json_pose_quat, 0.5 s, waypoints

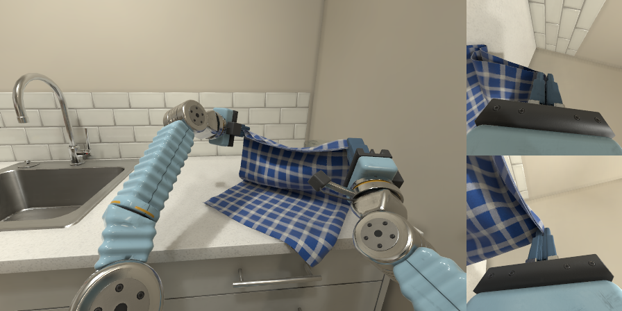R 274 485 1097, 30 87 39, -13 -36 92, 3. L 65 693 1095, 66 71 -24, 16 17 97, 7. Camera -21 96 1202, 9 95 -29, 100 -9 0
{"right": {"position": [0.274, 0.485, 1.097], "rotation": [0.139, 0.092, 0.546, 0.821], "gripper": 0.003}, "left": {"position": [0.065, 0.693, 1.095], "rotation": [0.226, 0.290, 0.731, 0.575], "gripper": 0.007}}

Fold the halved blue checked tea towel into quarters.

{"right": {"position": [0.303, 0.517, 1.111], "rotation": [0.131, 0.087, 0.532, 0.832], "gripper": 0.000}, "left": {"position": [0.100, 0.729, 1.104], "rotation": [0.229, 0.276, 0.716, 0.599]}}
